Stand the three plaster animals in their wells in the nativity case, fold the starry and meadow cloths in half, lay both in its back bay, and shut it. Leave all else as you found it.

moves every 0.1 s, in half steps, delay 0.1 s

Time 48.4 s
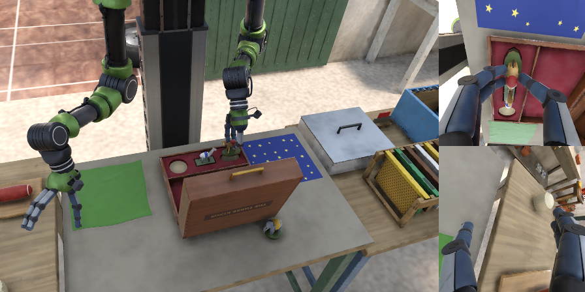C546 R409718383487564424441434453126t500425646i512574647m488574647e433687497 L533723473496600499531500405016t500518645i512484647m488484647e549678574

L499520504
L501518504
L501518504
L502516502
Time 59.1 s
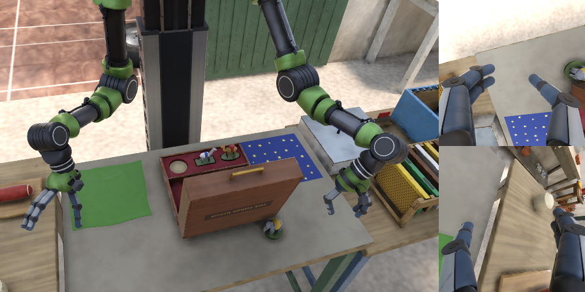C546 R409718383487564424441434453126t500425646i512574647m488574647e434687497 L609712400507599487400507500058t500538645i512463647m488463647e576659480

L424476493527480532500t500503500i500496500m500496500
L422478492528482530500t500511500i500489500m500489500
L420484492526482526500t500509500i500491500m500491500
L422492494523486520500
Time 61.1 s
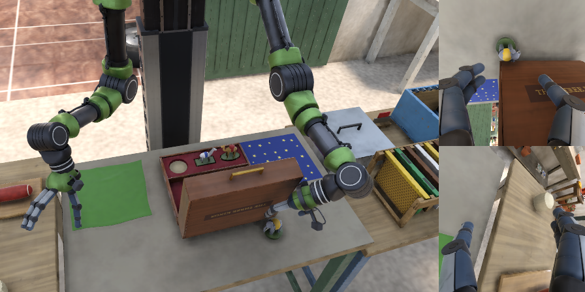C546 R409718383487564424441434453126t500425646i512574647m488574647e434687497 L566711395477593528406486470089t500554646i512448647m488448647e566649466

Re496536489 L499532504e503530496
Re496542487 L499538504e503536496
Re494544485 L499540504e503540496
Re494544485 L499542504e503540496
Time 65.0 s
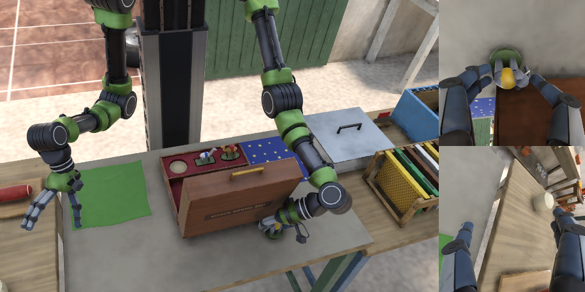C546 R409718383487564424441434453126t500425646i512574647m488574647e432701493 L563735400476593528406485470063t500540646i512459647m488459647e564669470

Lt500501500i500505500m500505500
Li500505500m500505500
Li500505500m500505500
Li500500499m500505500
Lm500506500
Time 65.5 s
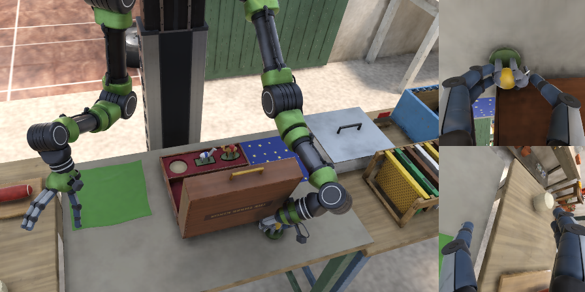C546 R409718383487564424441434453126t500425646i512574647m488574647e432701493 L563735400476593528406485470057t500540646i512464647m488465647e564669470

Lt500496499i500503499m500502499
Lt500492499i500506500m500504499
Lt500489498i500508499m500506498
hold
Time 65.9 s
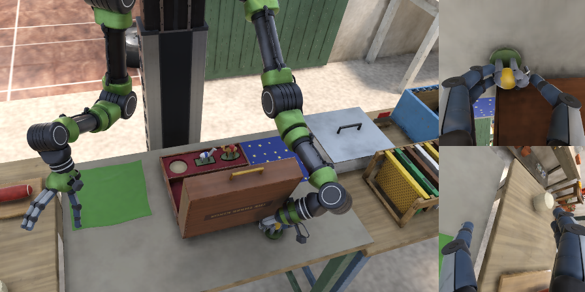C546 R409718383487564424441434453126t500425646i512574647m488574647e432701493 L563735400476593528406485470055t500539645i512465646m488467647e564669470

Li500508499m500508499
Lt500491499
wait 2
L502494502
L502492500
L504486499
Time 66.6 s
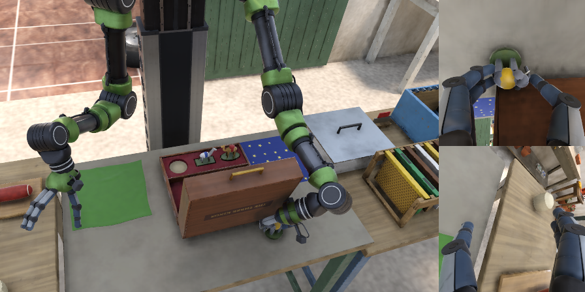C546 R409718383487564424441434453126t500425646i512574647m488574647e432701493 L563735400476593528406485470054t500538645i512465646m488467647e564669470

L504484499
L508484499
L512486502
L519488507
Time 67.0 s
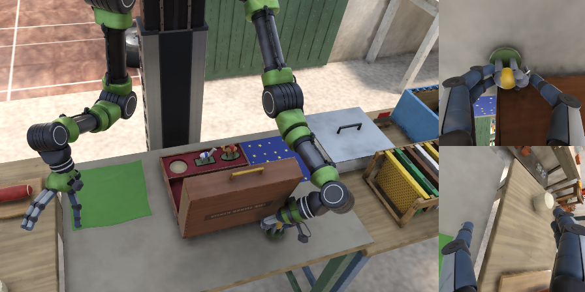C546 R409718383487564424441434453126t500425646i512574647m488574647e432701493 L564733400476593528406485470054t500538645i512465646m488467647e564669469

L528490512
L540490516
L552492520
L558492521
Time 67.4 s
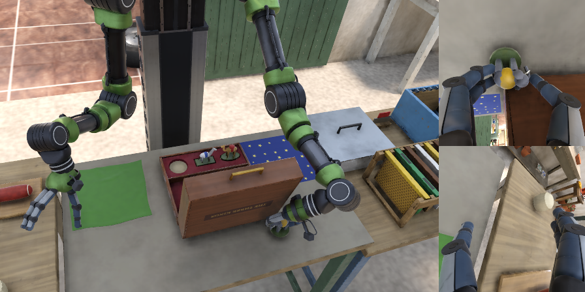C546 R409718383487564424441434453126t500425646i512574647m488574647e432701493 L568731401476593528406485470054t500538645i512465646m488467647e566669470

L557494523
L552496520
L540496516
L525496510502500498500
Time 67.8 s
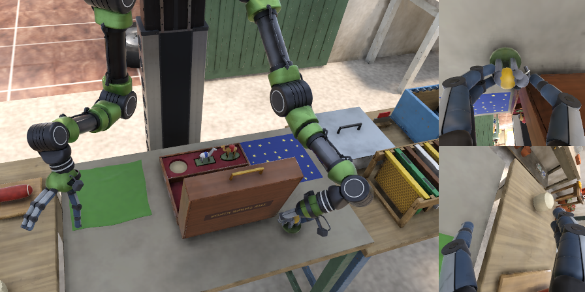C546 R409718383487564424441434453126t500425646i512574647m488574647e432701493 L578731404476593528406484470054t500538645i512465646m488467647e571667471

hold
hold
hold
L509498507498498498500
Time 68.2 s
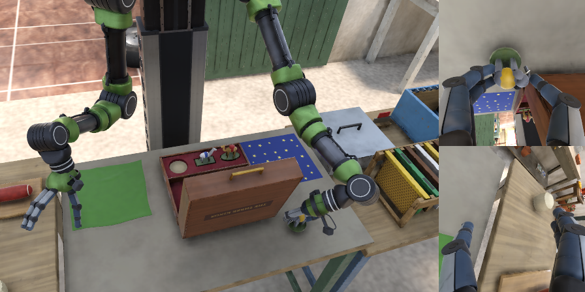C546 R409718383487564424441434453126t500425646i512574647m488574647e432701493 L581731405476593529406485470054t500538645i512465646m488467647e573666471

L518496515495496495500
L532494527493494493500
L541488537491492491500
L539486548492492489500
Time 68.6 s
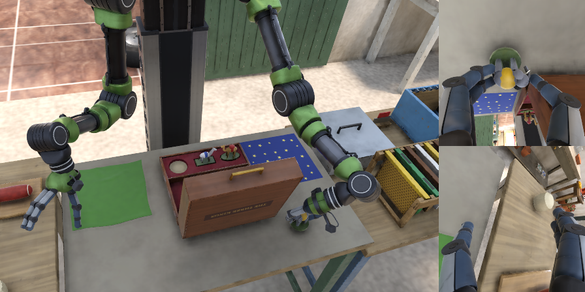C546 R409718383487564424441434453126t500425646i512574647m488574647e432701493 L584730407478594526406487469054t500538645i512465646m488467647e573669474

L532486557490490486500
L513486565488484486500
L497486574484480485500
L481482588482474485500
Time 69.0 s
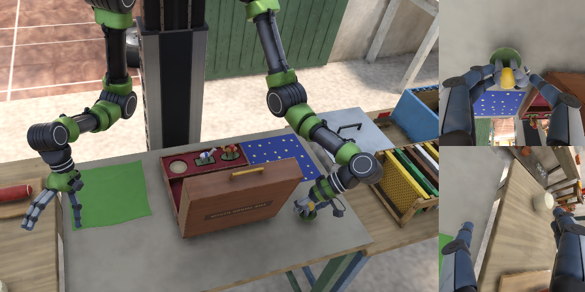C546 R409718383487564424441434453126t500425646i512574647m488574647e432701493 L590728415484597519407492463054t500538645i512465646m488467647e571680485

L473480601480472485500
L467478610480472485500
L463478612480472487500
L462480605482476487500
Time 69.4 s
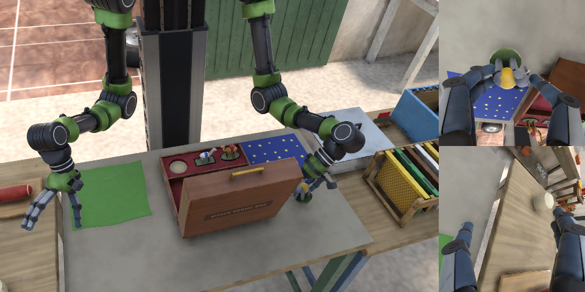C546 R409718383487564424441434453126t500425646i512574647m488574647e432701493 L586725431491599505414495449054t500538645i512466647m488467647e560694506

L461482595485480490500
L447484581491488495500
L431482567496496499500
L409478553
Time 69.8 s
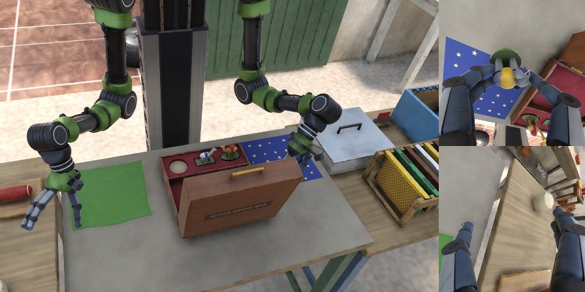C546 R409718383487564424441434453126t500425646i512574647m488574647e432701493 L579722448498600494421495439054t500538645i512466647m488467647e547700526

L394476543502504502500
L384482529
L380490516503506505500
L385496501505508507500
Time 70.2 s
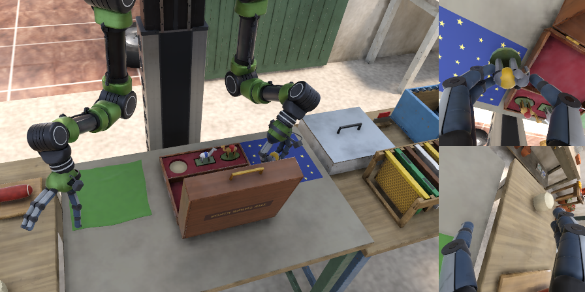C546 R409718383487564424441434453126t500425646i512574647m488574647e432701493 L562719455497600494420495440054t500538645i512466647m488467647e539701537

L390496490509514509500
L392498478510516512500
L391500471510518512500
L387500469510520512500
